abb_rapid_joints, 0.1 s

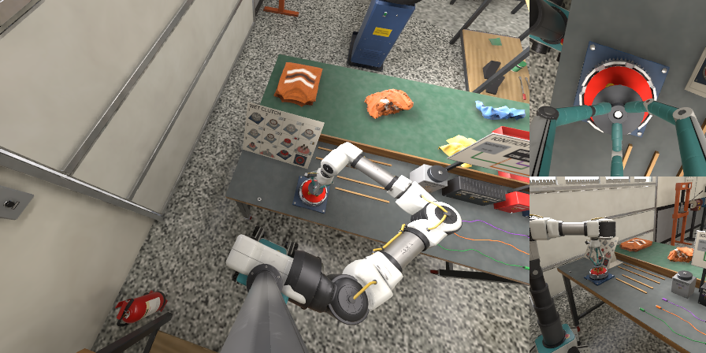R joints 87 39 -99 106 -96 80 -108, 447 -87 128, 0 0 -100, 100 -9 0, 21, tips 0 -16 199, 15 9 199, -16 8 199. Torso joints 479. Base. Camera 31 16 1119, 34 16 -93, 41 -91 0
MoveAbsJ [86.7,38.9,-98.8,105.6,-96.0,80.2,-107.7], vmax, fine, tool0;
g_MoveTo 21.3;
Set_thumb [0.0,-16.5,198.7];
Set_index [14.8,8.7,198.8];
Set_middle [-15.7,7.8,198.6];
Set_torso [478.6];
Set_base [0.0,0.0,0.0];

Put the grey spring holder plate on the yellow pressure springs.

MoveAbsJ [86.1,38.8,-99.1,105.2,-96.6,79.6,-107.8], vmax, fine, tool0;
g_MoveTo 6.8;
Set_thumb [0.0,0.4,192.8];
Set_index [-6.2,-5.3,189.8];
Set_middle [6.3,-4.3,189.6];
